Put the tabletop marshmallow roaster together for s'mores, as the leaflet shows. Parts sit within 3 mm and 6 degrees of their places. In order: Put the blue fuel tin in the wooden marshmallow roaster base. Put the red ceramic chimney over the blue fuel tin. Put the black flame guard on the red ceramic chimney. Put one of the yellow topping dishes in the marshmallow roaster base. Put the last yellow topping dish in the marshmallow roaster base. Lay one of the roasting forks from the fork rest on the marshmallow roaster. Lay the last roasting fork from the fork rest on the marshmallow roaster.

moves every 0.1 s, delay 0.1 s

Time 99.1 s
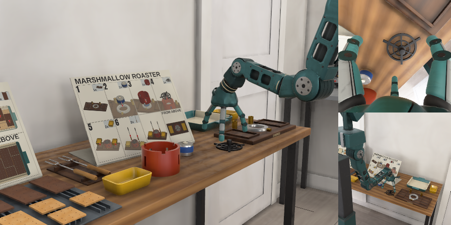C511 R550581599500600505574504432148t500416653i573542653m427542653e602531531

hold
R497498499501499501500t500506500i495497500m505497500
R491494497502497502500t500512500i490494500m510494500
R482490492503493503500t500511500i490494500m510494500
R472486486505489505500t500508500i491495500m509495500
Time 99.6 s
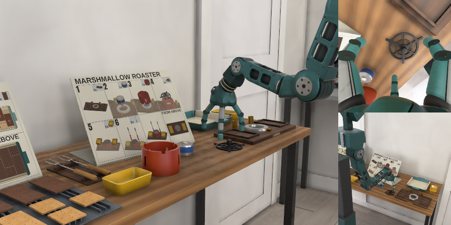C511 R547579598498600507575506435133t500425653i565537653m435537653e602531531

R462486478505486506500t500506500i491495500m509495500
R455487471505484507500t500505500i491495500m509495500
R453491467504484506500t500506500i491495500m509495500
R455496467503484505500t500507500i491495500m509495500
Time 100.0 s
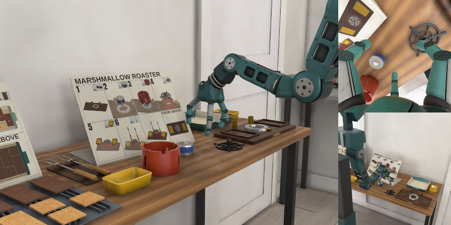C511 R530574589487598513586517452111t500433653i554531653m446531653e600531528

R462502472502486503500t500508500i491495500m509495500
R471506479501490502500t500508500i496498500m504498500
R481508487500494502500t500508500i496498500m504498500
R491508494t500504500i500500499m500500499
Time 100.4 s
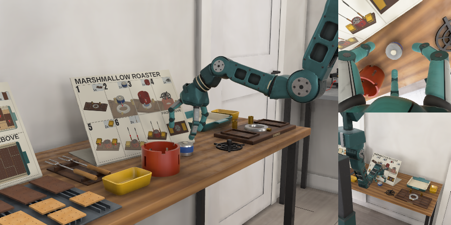C511 R516575578482597513592521469092t500443653i546526653m454526653e596531526

R497507498t500503499i489493498m511493498
R500503500500499500500t500500499i499499500m501499500
Rt500502499i498499500m502499500
Rt500503501i504502501m496502501
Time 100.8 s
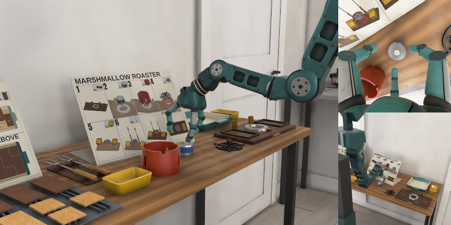C511 R514577577481597513593522471081t500447652i540523652m460523652e595530526

R500500500
R500502500t500501500
R500506500
R500512500
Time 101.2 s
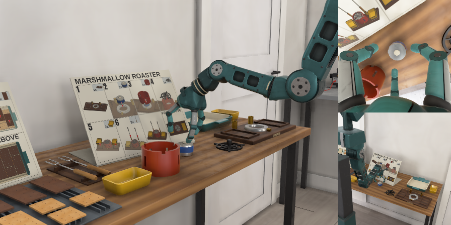C511 R514577577481597513593522471083t500450653i543525653m457525653e595530526

R501517501
R501519501
R500518500
R500514500
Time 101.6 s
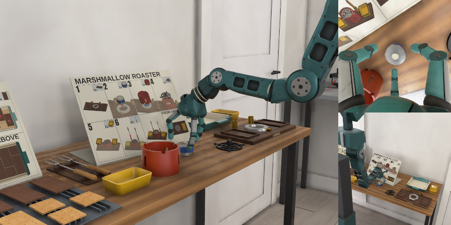C511 R514584578481597513593522471084t500449652i543525653m457525653e595531526

R500509500
R500505500
R500502500
hold
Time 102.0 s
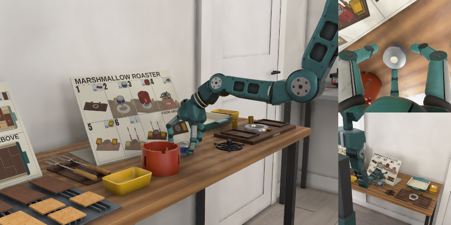C511 R514588578481597513593522471084t500449652i543525653m457525653e595530526

hold
Ri499500500m501500500
Rt500506501i495497500m505497500
Rt500512501i490494500m510494500
Rt500512500i489494500m511494500
Rt500512500i489494500m511494500
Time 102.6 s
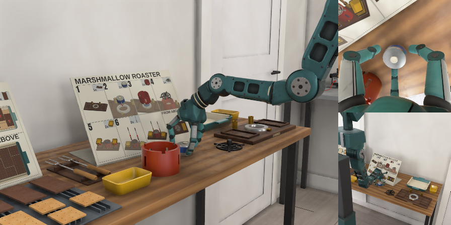C511 R514588578481597513593522471068t500458653i537521653m463521653e595531526

Rt500513500i489494500m511494500
Rt500503499i496498499m504498499
Rt500507497i489494496m511494496
Rt500514494i481489491m519489491
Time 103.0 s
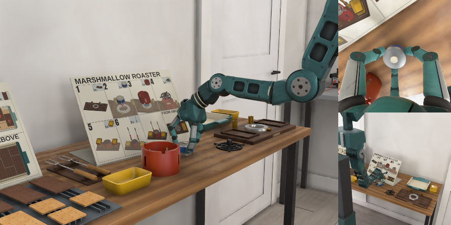C511 R514588578481597513593522471052t500466653i530517653m470517653e595530526

Rt500518494i478487490m522487490
Rt500517494
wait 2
R500495500
R500490500
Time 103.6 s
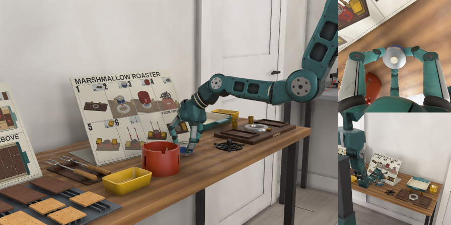C511 R514588578481597513593522471049t500468652i528516652m472516652e595531526

R502482499
R506476497
R513471492501498501500
R521470487502496501500
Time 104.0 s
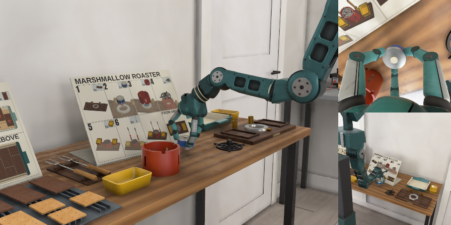C511 R515581577481597513593522471049t500468652i528516652m472516652e596531526

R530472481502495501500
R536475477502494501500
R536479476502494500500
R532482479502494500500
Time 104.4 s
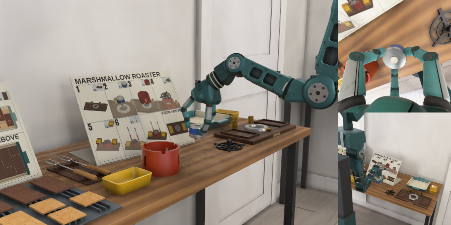C511 R526570570478596515594525478049t500468652i528516652m472516652e607534519

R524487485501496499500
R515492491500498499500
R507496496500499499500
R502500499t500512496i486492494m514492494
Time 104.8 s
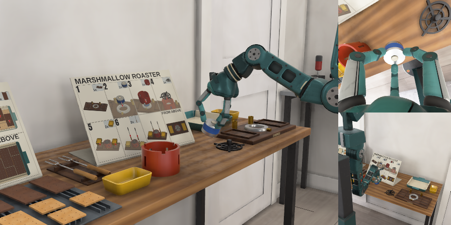C511 R537564563477596515595525484027t500477649i518510648m482510648e615535512

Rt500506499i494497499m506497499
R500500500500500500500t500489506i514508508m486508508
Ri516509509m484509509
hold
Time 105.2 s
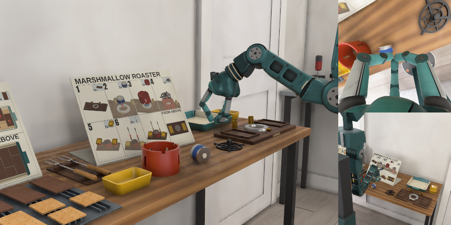C511 R537563563478596515596525484008t500485648i509505646m491505646e615535512

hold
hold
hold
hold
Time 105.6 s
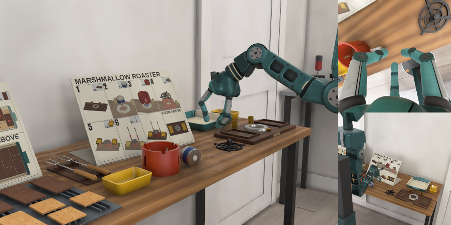C511 R538563563478596515596525484035t500474652i522513653m478513653e615535512

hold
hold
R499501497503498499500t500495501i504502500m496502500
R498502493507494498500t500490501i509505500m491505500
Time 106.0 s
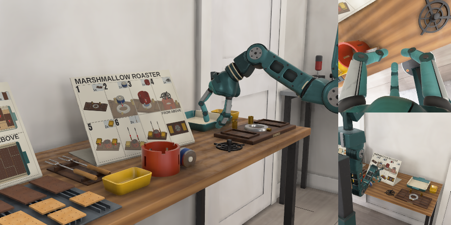C511 R538563563478596515596525484035t500474652i522513653m478513653e615535512

R497504487513489496500t500487500i512507500m488507500
R496506482519485495500
R494508477524481494500
R493510474527478493500
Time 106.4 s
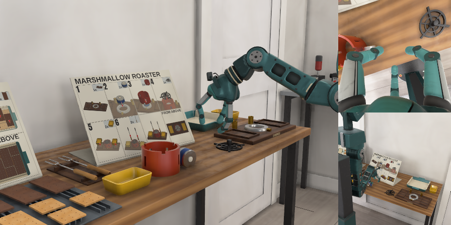C511 R536565559479593529598521502061t500461653i533519653m467519653e619536509

R493513474528477493500
R492515475528477493500
R491516476529477494500
R491518477529477495500
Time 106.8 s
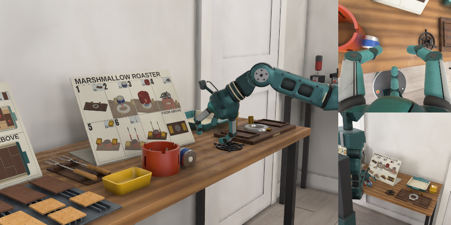C511 R533570549475578557593502538064t500460652i535520653m465520653e627535507

R491520479529476495500
R490521480528476495500
R490522483526478496500
R490522487522481497500
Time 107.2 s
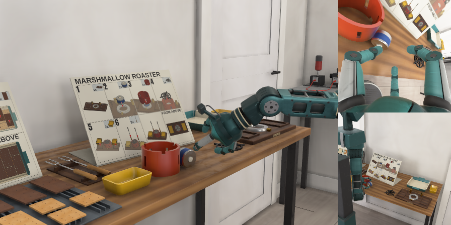C511 R528577541458553574574474561064t500460652i535520653m465520653e632535510

R491519492516486497500
R492515496510490498500
R494511500505495499500
R496507503502498500500
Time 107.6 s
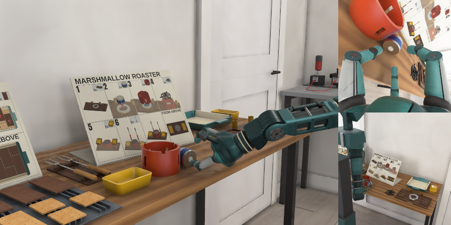C511 R524584537443535574559454567064t500460652i535520653m465520653e630535510

hold
R500501501
hold
hold
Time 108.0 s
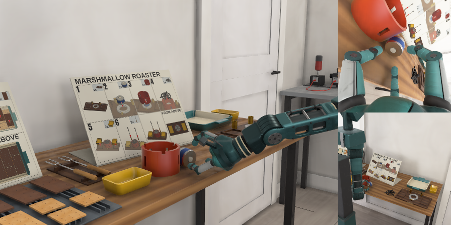C511 R523586538442534574558453567064t500460652i535520653m465520653e629535510

R499501502
R497502504500499500500
R494503507500498500500
R492505509500497500500
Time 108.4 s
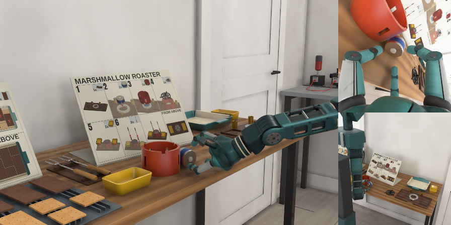C511 R522586539441534573557453567064t500460652i535520653m465520653e628535510

R491505510
R491504510500498500500
R492503509
R494502508500499500500
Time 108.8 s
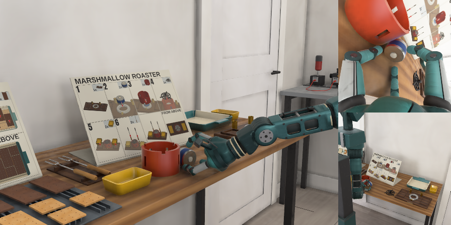C511 R519588543439534572555453569064t500460652i535520653m465520653e625535509

R495500506
R497500505
R498500503
R498501502
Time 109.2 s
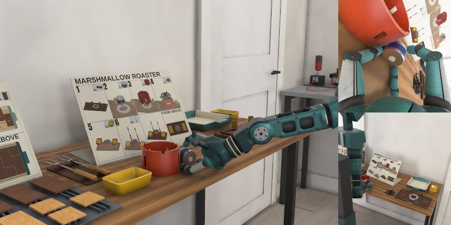C511 R517589545439534571554453569064t500460652i535520653m465520653e623535509

hold
hold
R499500501t500498501
hold
hold
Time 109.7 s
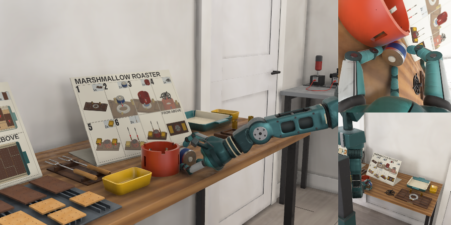C511 R517589545439534571554453569064t500461652i535520653m465520653e622535509

R498500501
R498500502t500498500
Rm500500499
hold
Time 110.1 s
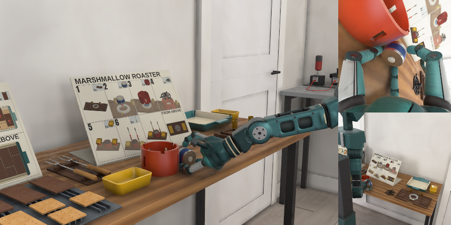C511 R516589546439534571554453569064t500460653i535520653m465520653e622535509

hold
Rt500502500i497498499m502499500
Rt500508500i492495500m507496501
Rt500512500i489494500m509495501
R500500500t500511500i491495500m510494500
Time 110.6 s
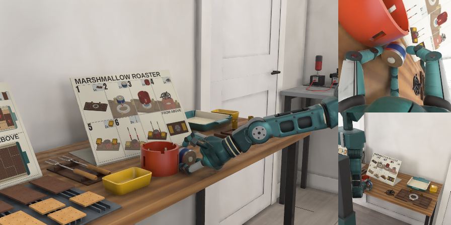C511 R516589546439534571554453569058t500462653i532519652m467519652e622535509

Rt500503499i495497498m505497498
Rt500509496i486492494m514492494
Rt500516492i478488489m522488489
Rt500517493
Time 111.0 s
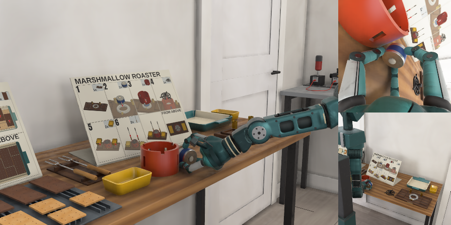C511 R516588546439534571554453569051t500466653i529517653m470517653e622535509

Rt500516494
Rm521488491
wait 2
R501496500
R503492499
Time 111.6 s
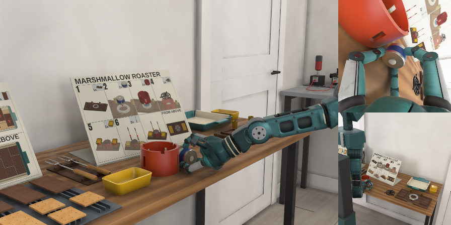C511 R516588546439534571554453569050t500467652i528516652m471517652e622535509

R506485499499500500500
R508480498498501500500
R512478499493503499500
R514478499487505499500
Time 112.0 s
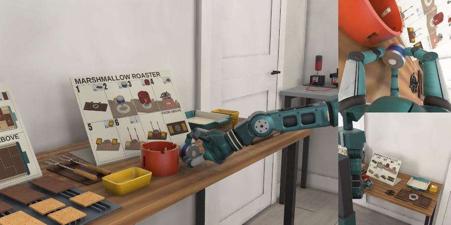C511 R518583545439535571555454570049t500467652i527516652m471517652e626535508

R517481500480508499500
R519483500473511499500
R522484499468514499500i481490492
R524485498467517499500
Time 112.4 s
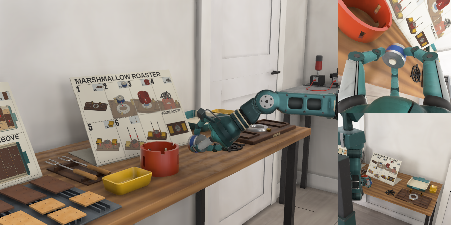C511 R525576545447555564562473574049t500467652i527516652m471517652e631535507

R526484498467520499500
R527483499469521500500
R527483499473521499500
R524486499478519499500
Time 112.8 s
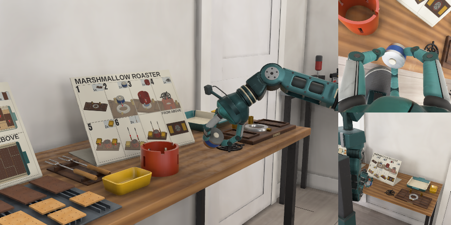C511 R536570543462582543580505560049t500467652i527516652m471517652e633534503

R517490499484515499500
R511494498490510499500
R505496499495505499500
hold
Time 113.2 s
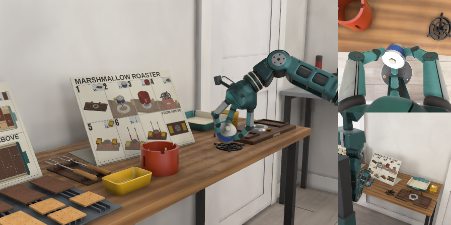C511 R544565542470591529591517539049t500467652i528516652m471517652e633534501

hold
Ri480490492m521487491
Rt500515495i480490492
Ri480490492 B502500494
Ri480490492m521487491 B507500483
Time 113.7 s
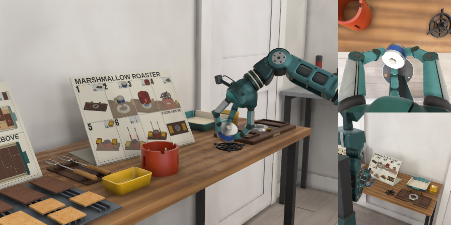C511 R545565542471592528591517537049t500467652i527516652m471517652e633534501

Ri480490492m521487491 B512500470
R499501502500501500500i480490492m521487491 B517499458
Ri480490492m521487491 B521499448
R500500502i480490492m521487491 B525499439
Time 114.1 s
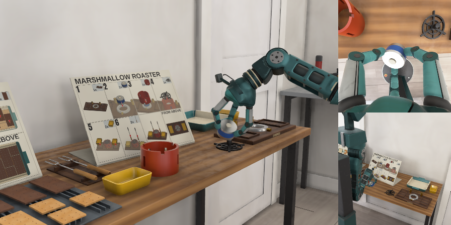C511 R546565551473591530594517530049t500467652i527516652m471517652e630534505

Ri480490492m521487491 B528498432
Ri480491492m521487491 B531498424
R501500501i480491492m521487491 B532498421
Ri480491492m521487491 B533498420
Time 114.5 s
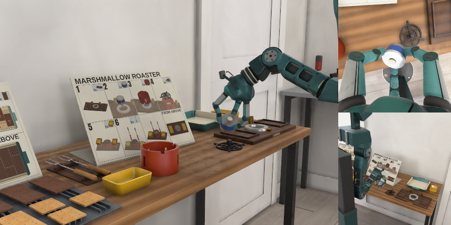C511 R552565576480592535598517511049t500467652i527516652m471517652e626534514

Ri480491492m521487491 B533497419
Ri480491492m521487491 B533498421
Ri480491492m521487490 B531498425
Ri480491492m521486490 B528498431
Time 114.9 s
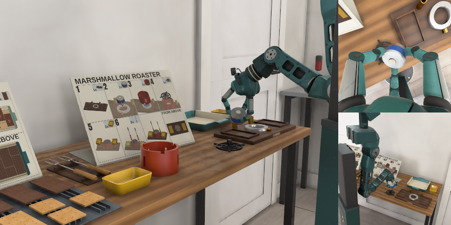C511 R565565604489592539598517488049t500467652i527516652m471517652e622534526

Ri480491492m521486490 B525498437
Ri480491492m521486491 B522499448
Ri480491492m521486491 B518499459
R499499499i480491492m521486491 B512499470
